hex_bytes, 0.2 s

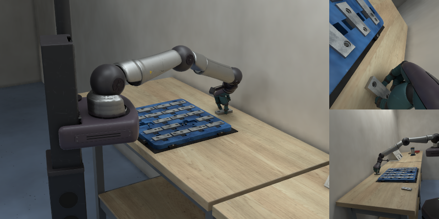R 278 798 2024, 22 97 11, -46 0 89, 12, tips 16 27 124, 15 65 125, 6 43 71, -10 40 64, -19 34 62. Base. Camera 810, 0 37 93, 100 0 0

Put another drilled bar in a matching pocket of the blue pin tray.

82A805713800800800FF4800800800800800800800800800800800800800800800800800800
